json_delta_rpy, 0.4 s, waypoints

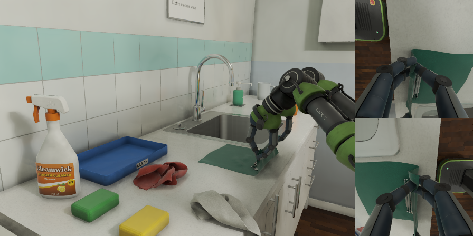R 509 -330 70, 9 1 -100, -99 -5 -9, 0, tips 0 -4 146, 12 4 147, -12 4 146. L 510 -134 72, 9 -1 -100, 100 -1 9, 0, tips 0 3 145, 12 -4 147, -12 -4 147. Base. Camera 285 687 381, 52 -82 -24, -84 -54 1

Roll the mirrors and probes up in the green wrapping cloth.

{"right": {"position": {"x": 7.2, "y": -4.4, "z": -2.1}, "rotation": {"roll": -0.4, "pitch": 1.8, "yaw": 0.0}, "thumb": {"thumb_x": 0.0, "thumb_y": 25.7, "thumb_z": -16.1}, "index": {"index_x": 0.0, "index_y": -20.3, "index_z": -11.2}, "middle": {"middle_x": 0.0, "middle_y": -18.3, "middle_z": -9.7}}, "left": {"position": {"x": 6.6, "y": 3.4, "z": -2.9}, "rotation": {"roll": 0.7, "pitch": 2.0, "yaw": 0.5}, "thumb": {"thumb_x": 0.0, "thumb_y": -24.2, "thumb_z": -15.2}, "index": {"index_x": 0.0, "index_y": 19.0, "index_z": -10.0}, "middle": {"middle_x": 0.0, "middle_y": 19.8, "middle_z": -10.5}}}
